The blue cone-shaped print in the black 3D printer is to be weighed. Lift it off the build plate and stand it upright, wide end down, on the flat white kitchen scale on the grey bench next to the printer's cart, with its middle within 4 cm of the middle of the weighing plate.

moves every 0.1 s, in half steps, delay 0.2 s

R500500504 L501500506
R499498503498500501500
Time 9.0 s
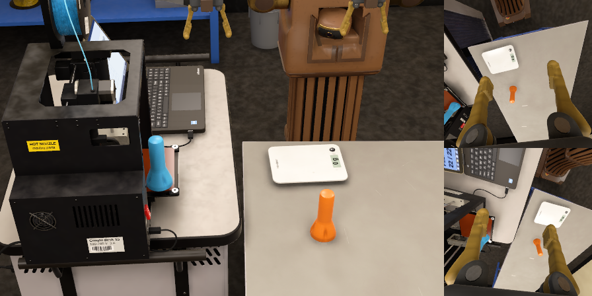C538 R486730671500600500600500504100e514667747 L593729671501600500600499504100e632671741

R497502499
R495506491494502501500
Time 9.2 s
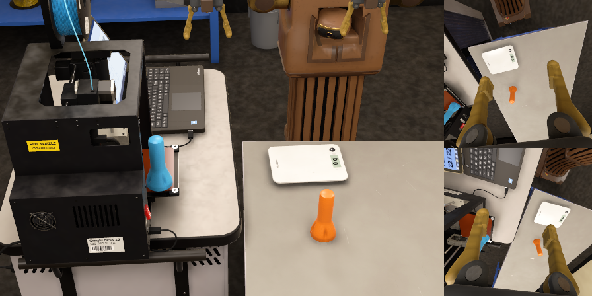C538 R486730671500600500600500504100e514667747 L593729671501600500600499504100e632671741

R492510482489504502500
R488514472483508503500
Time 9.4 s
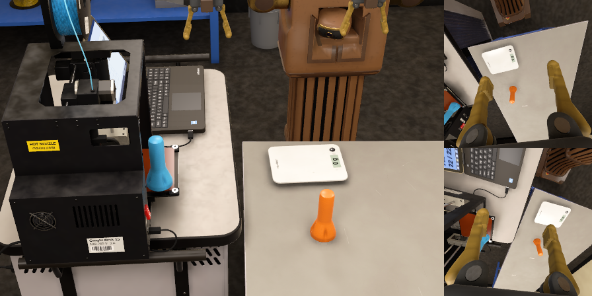C538 R486730671500600499600500504100e514667747 L593729671500600500600500504100e632671741

R483520463480508505500
R479522452474510506500
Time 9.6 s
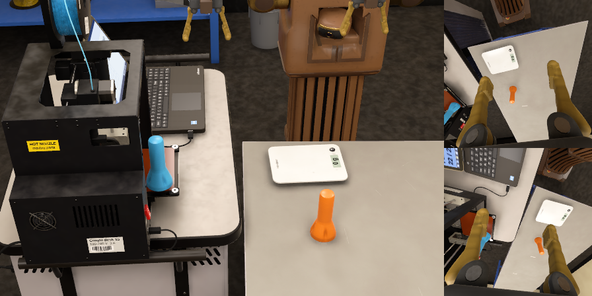C538 R485731669500600497600500503100e513667746 L593729671500600500600500504100e632671741

R476526442469512506500
R473528434466512508500
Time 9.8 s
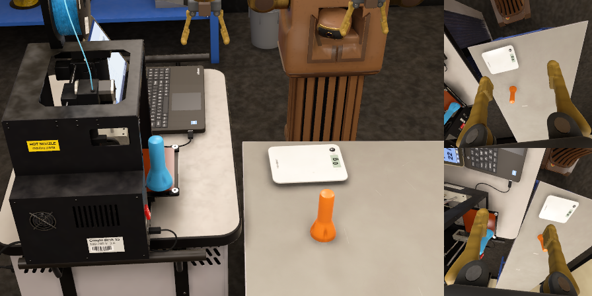C538 R484733666499600492600502501100e513667746 L593729671500600500600500504100e632671741

R470532429463514508500
R469534423461514509500
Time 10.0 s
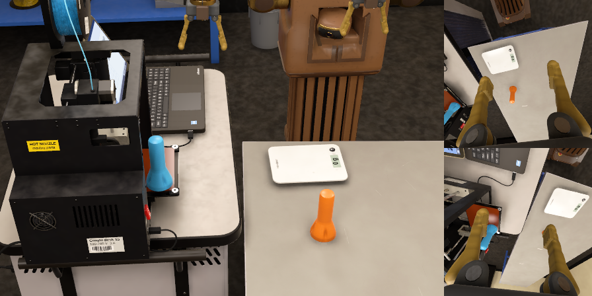C538 R482735661497599484600503497100e512667745 L593729671500600500600500504100e632671741

R465538416458516508500
R465540412457516509500
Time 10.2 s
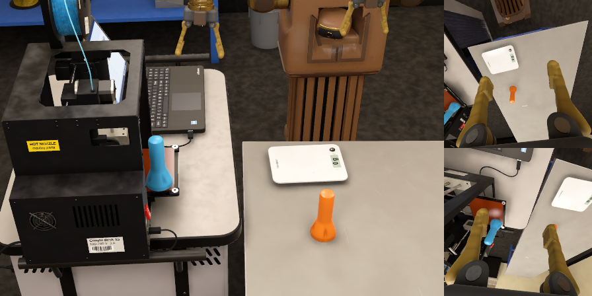C538 R480738655494597475600505494100e512668744 L593729671500600500600500504100e632671741

R465542407455518510500
R466540406453518511500
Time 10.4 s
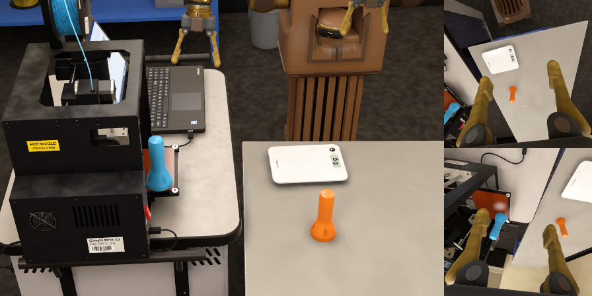C538 R477741649490593465599506489100e511669742 L593729671500600500600500504100e632671741

R466538406453518511500
R466538409452518509500
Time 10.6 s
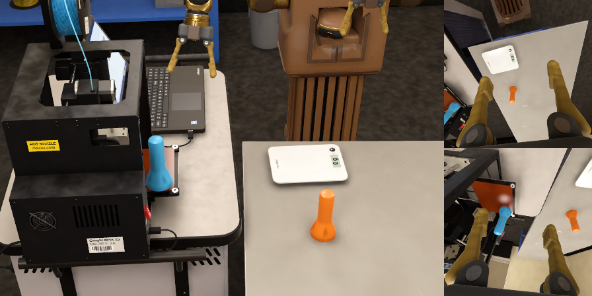C538 R474744641486588455598507483100e510671739 L593729671500600500600500504100e632671741

R464540410454516508500
R463540413455516510500
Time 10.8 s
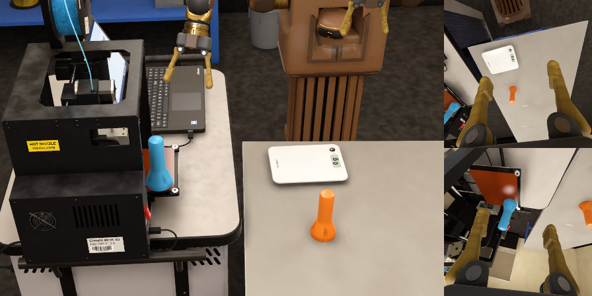C538 R472747634482582446597507478100e509673735 L593729671500600500600500504100e632671741

R463538417457516509500
R465536423458516508500
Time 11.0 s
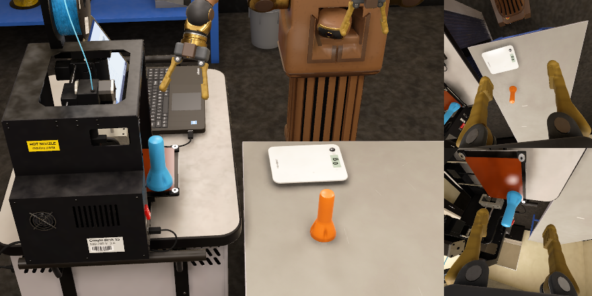C538 R469750626478575438596506473100e508675731 L593729671500600500600500504100e632671741

R469532430461514509500
R473532437463514508500
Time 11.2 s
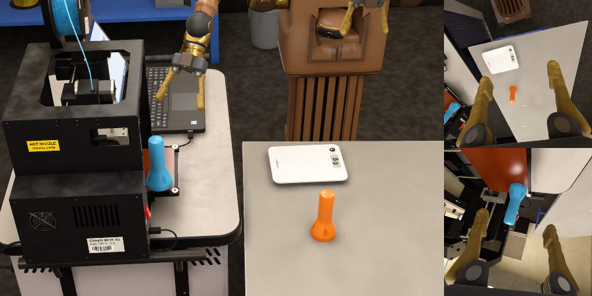C538 R466753620473567431595505468100e507679726 L593729671500600500600500504100e632671741

R474528443467512507500
R477526453472510507500
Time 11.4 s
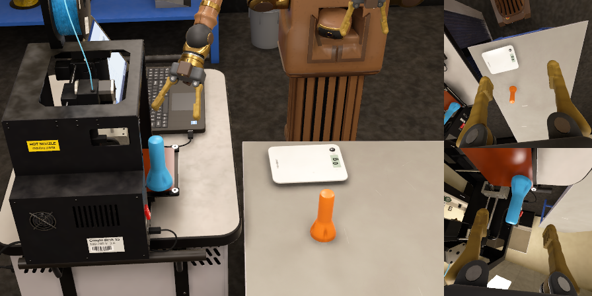C538 R464756614469559426593504464100e506683721 L593729671500600500600500504100e632671741

R481520460475510505500
R486514471480508505500
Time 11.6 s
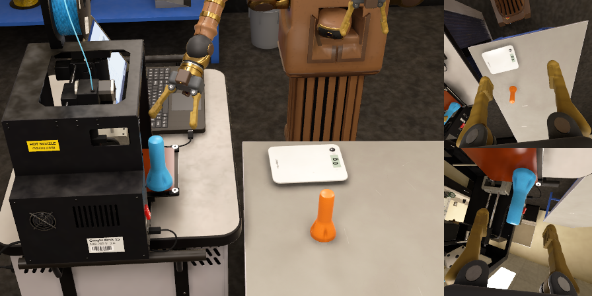C538 R461759608465551421592502460100e505689715 L593729671500600500600500504100e632671741

R489508481
R494504490490504503500
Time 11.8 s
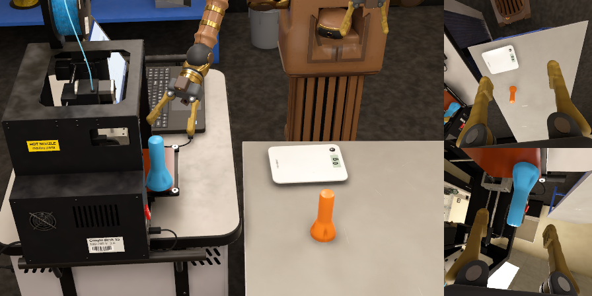C538 R460760606463547420591501458100e505691714 L593729671500600500600500504100e632671741

hold
hold
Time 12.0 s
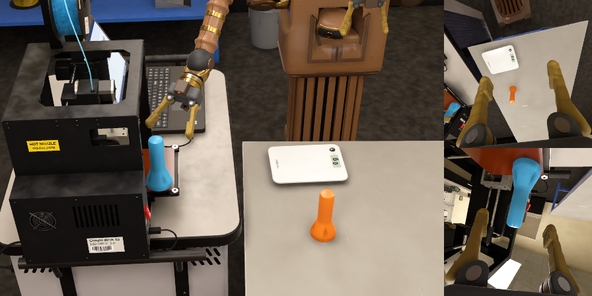C538 R460761604461544419590500457100e505693712 L593729671500600500600500504100e632671741

hold
R497496506500500500500
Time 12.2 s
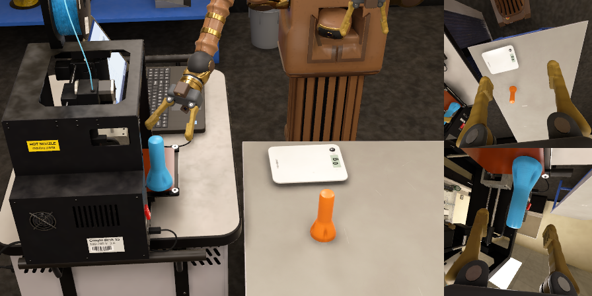C538 R459762603461542418590500457100e505694711 L593729671500600500600500504100e632671741

hold
hold
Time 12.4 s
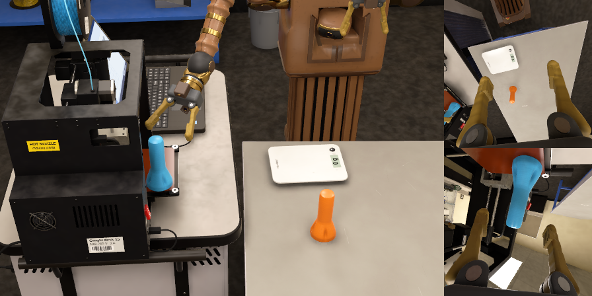C538 R460762603461542418590500457100e505694710 L593729671500600500600500504100e632671741

R496498505
R496500500
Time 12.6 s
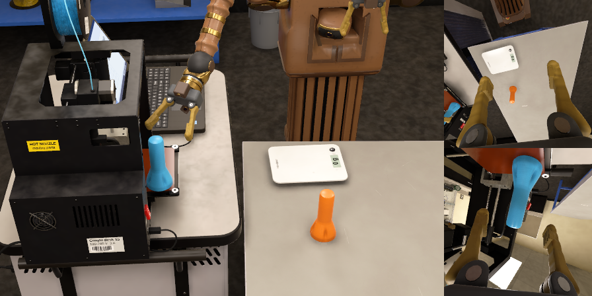C538 R459761603461542418590500457100e505694711 L593729671500600500600500504100e632671741

R493504495
R487508486
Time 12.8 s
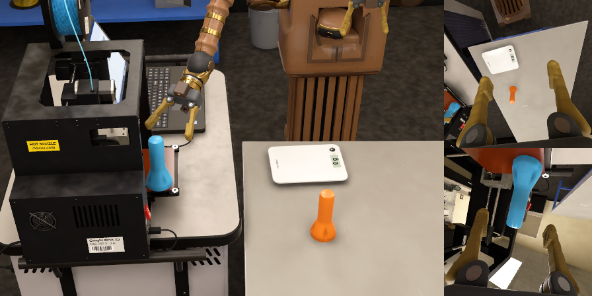C538 R459761603461542418590500457100e505695711 L593729671500600500600500504100e632671741

R483512480500500500485
R478516471
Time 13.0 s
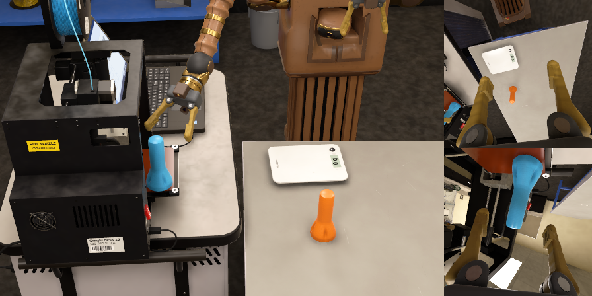C538 R459762602461542418590500457100e505696710 L593729671500600500600500504100e632671741

R475520466500500500475
R473522462
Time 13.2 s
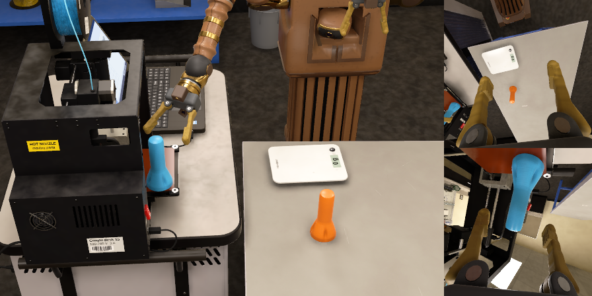C538 R458763600461542418590500457090e504697709 L593729671500600500600500504100e632671741

R472520461498502501487
R476518463
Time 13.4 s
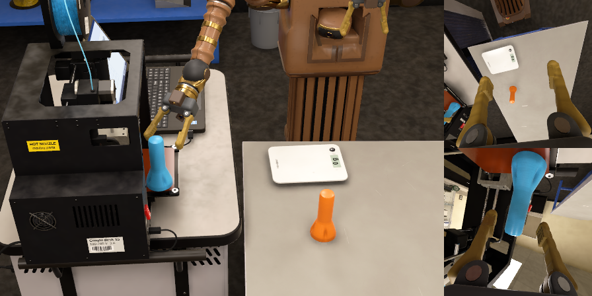C538 R456765597461543418590500457072e503701707 L593729671500600500600500504100e632671741

R479516468
R483514480
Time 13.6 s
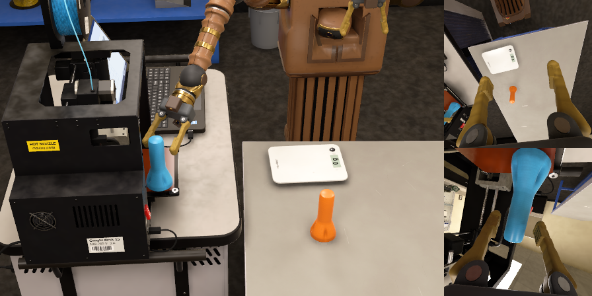C538 R454767593461543418590500457062e503705704 L593729671500600500600500504100e632671741

R485510490
R488504500
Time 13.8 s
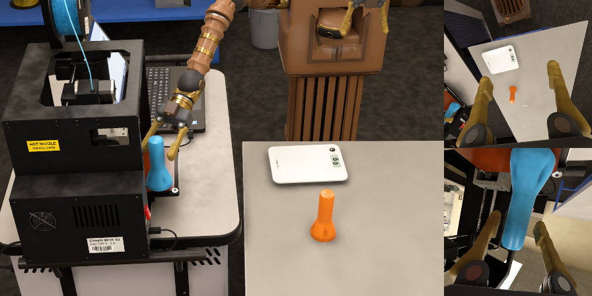C538 R453768589461542418590500457062e502710702 L593729671500600500600500504100e632671741

hold
hold
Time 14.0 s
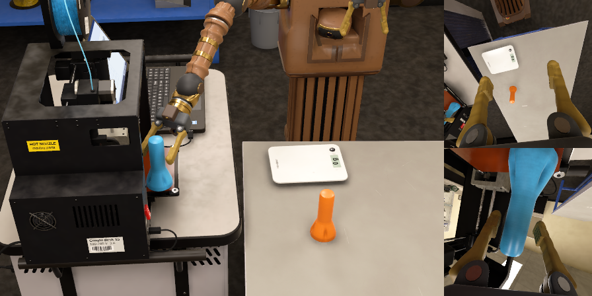C538 R452769588461542418590500457062e502714701 L593729671500600500600500504100e632671741

R494498513500502500468
hold
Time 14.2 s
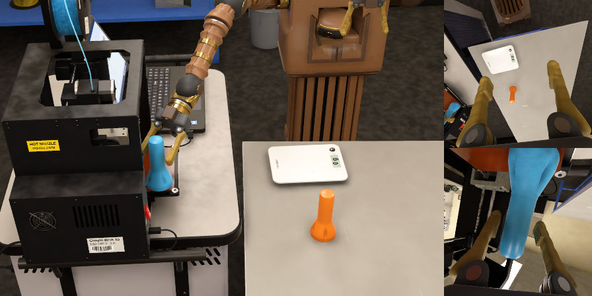C538 R452769587461542418590500457062e502715700 L593729671500600500600500504100e632671741

hold
hold
